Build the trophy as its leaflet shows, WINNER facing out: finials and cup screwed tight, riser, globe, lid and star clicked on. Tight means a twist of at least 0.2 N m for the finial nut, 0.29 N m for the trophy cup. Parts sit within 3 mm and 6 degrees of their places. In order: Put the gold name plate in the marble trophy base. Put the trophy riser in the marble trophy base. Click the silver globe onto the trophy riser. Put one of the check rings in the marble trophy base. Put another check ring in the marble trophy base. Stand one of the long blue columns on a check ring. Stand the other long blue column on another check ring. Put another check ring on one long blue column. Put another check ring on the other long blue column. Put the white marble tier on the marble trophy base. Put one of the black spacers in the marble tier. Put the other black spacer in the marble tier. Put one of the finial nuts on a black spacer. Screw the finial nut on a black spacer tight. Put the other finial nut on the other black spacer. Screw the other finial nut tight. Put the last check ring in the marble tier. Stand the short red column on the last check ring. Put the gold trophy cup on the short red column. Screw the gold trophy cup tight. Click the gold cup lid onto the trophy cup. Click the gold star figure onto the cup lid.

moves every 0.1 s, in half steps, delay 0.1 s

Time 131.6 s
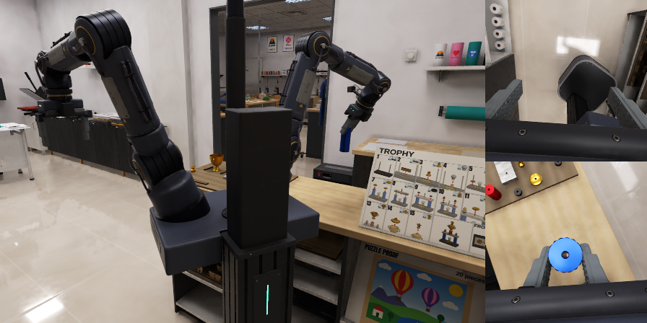C515 R609550555469586540580501560036e558473507 L363544475500600500557500582110e423473427

R608492460
R600494459
R588498464e569546514
R567506474
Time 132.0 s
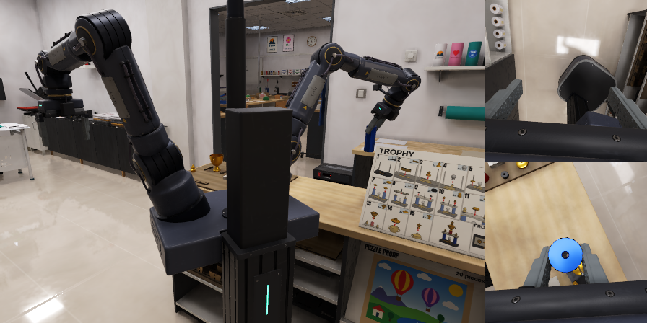C515 R631548547469586539580501560036e573482516 L363544475500600500557500582110e423473427

R536518483
R511526493
R496518498
hold
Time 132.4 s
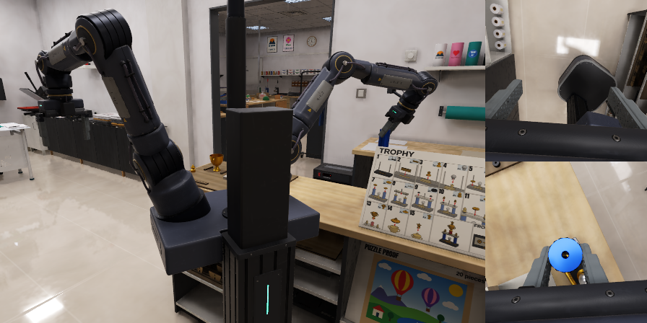C515 R640552543469586540580501560036e581488517 L363544475500600500557500582110e423473427

R498500498
hold
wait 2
R496500500
R494500499
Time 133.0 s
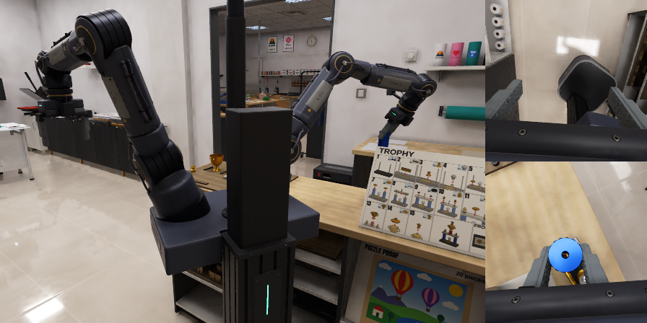C515 R640553543469586540580501560036e581487517 L363544475500600500557500582110e423473427

hold
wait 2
R500498502
R502498504
hold
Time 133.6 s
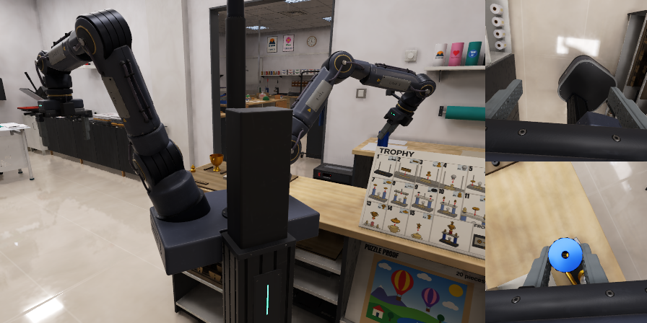C515 R639553543469586540580501560036e581487517 L363544475500600500557500582110e423473427

R500500500
hold
R498502498
R498504498
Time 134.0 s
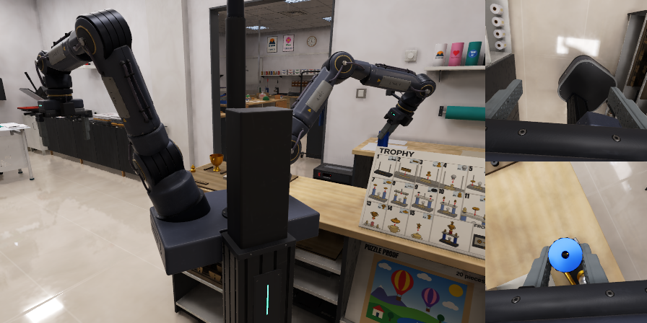C515 R640553544469586540580501560036e581487517 L363544475500600500557500582110e423473427

R498508498
hold
hold
hold
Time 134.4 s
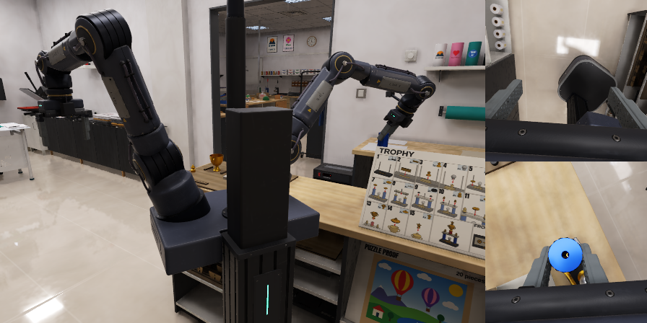C515 R639555543469586540580501560036e581488517 L363544475500600500557500582110e423473427

R500488500
R500478500
R498482500
hold
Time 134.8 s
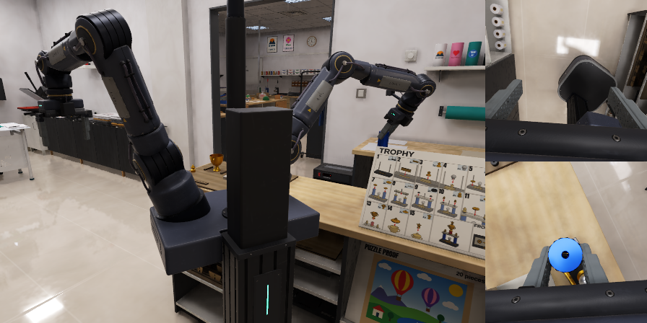C515 R640553544469587540580501560036e581487517 L363544475500600500557500582110e423473427

R498498500
hold
hold
R500504498
R500508498
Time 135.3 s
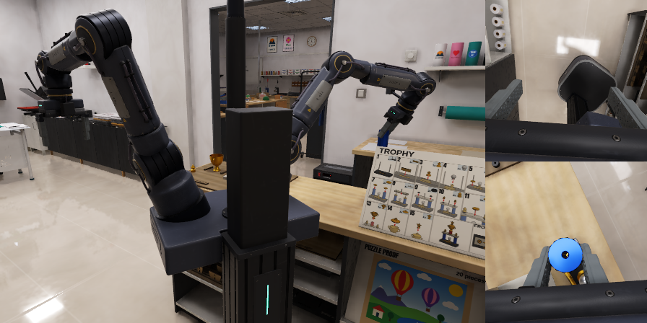C515 R639552544469586540580501560036e581487517 L363544475500600500557500582110e423473427

R500510498
R500508498498500500500
R498510500
R498510502
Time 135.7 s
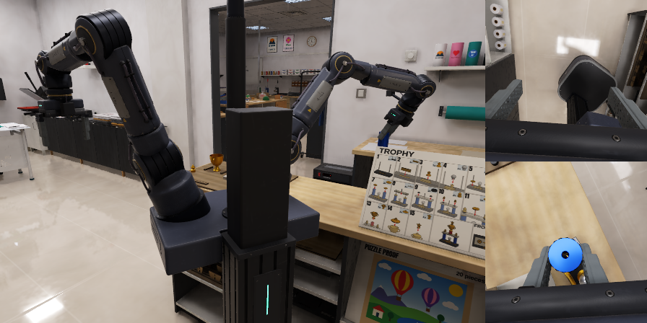C515 R640554543469587539580502560036e581488517 L363544475500600500557500582110e423473427

R498508500
hold
hold
hold
R498526500
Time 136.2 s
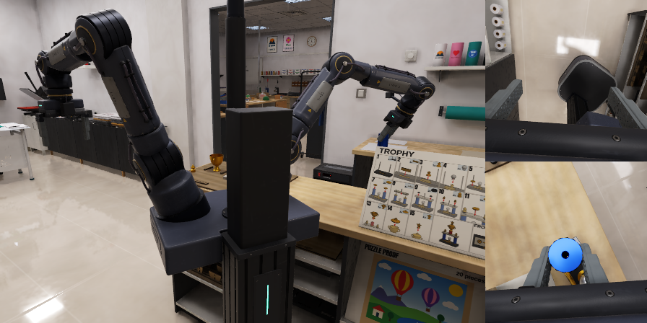C515 R640556544469587539580502560036e581488517 L363544475500600500557500582110e423473427

R498554500
R500580498
R503590494
R498600496
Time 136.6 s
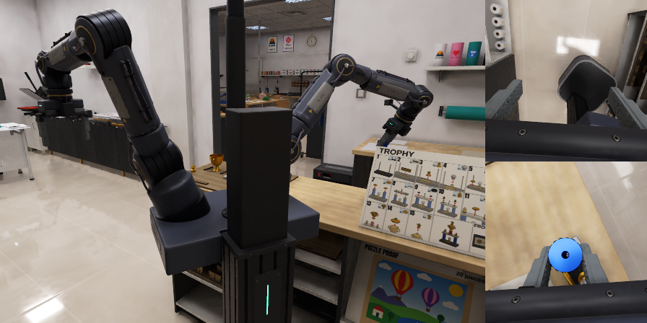C515 R640568544469587539580502560036e585491519 L363544475500600500557500582110e423473427

R496596498500502498500
R498582498
R500568496
R500548498
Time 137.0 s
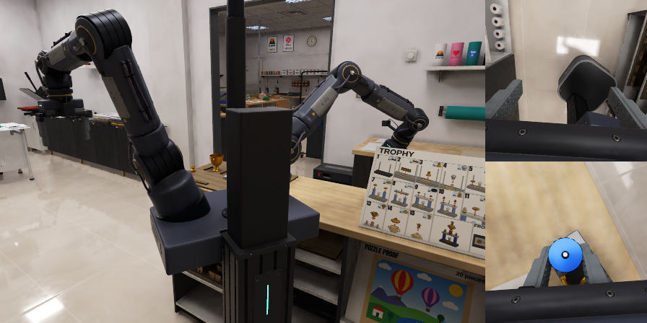C515 R639585543470587540580501560036e589496520 L363544475500600500557500582110e423473427

R500532498
R498514498
R498504498
hold
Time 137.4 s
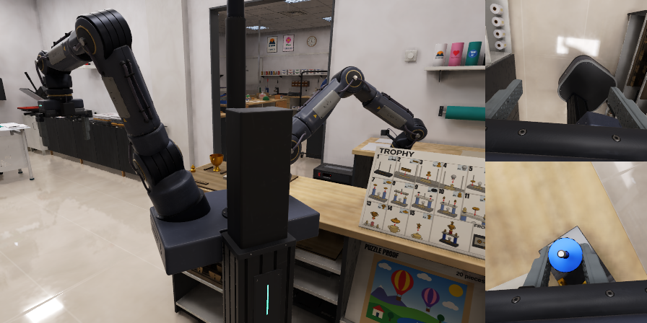C515 R640592543470587540580501560036e591499521 L363544475500600500557500582110e423473427

hold
R500502498498500500515
R500502498500500500512
hold
hold
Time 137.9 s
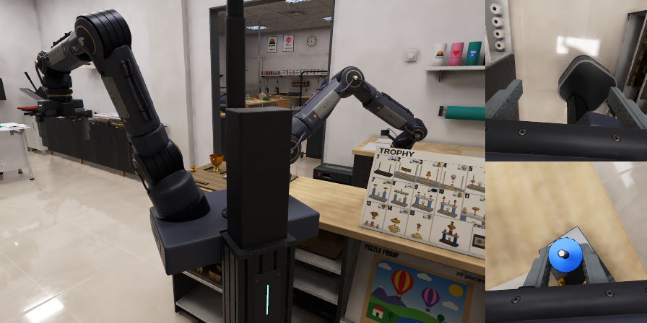C515 R640592543470587540580501560038e591499521 L363544475500600500557500582110e423473427

R498498500
hold
R498484500
R500462502
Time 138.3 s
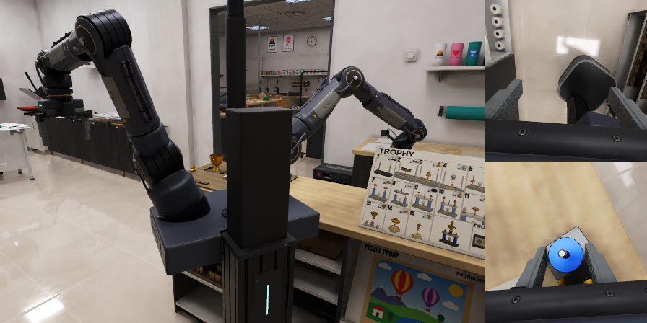C515 R639592543470587540580501560048e591499521 L363544475500600500557500582110e423473427

R495450508
R486452517
R470466537498506500500
R452482560494518497500
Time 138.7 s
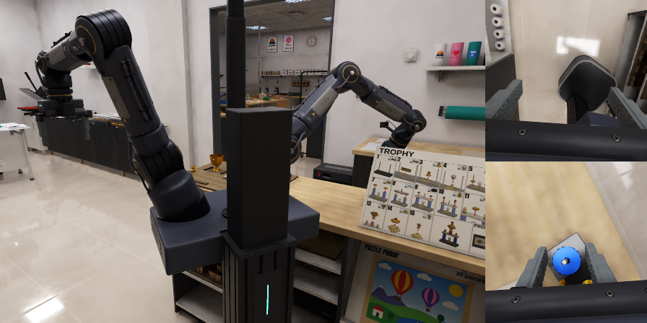C515 R638584546470587540581501559048e588495521 L363544475500600500557500582110e423473427

R439496575492526495500
R432504580492528495500
R432510584494528495500
R434512584494528497500
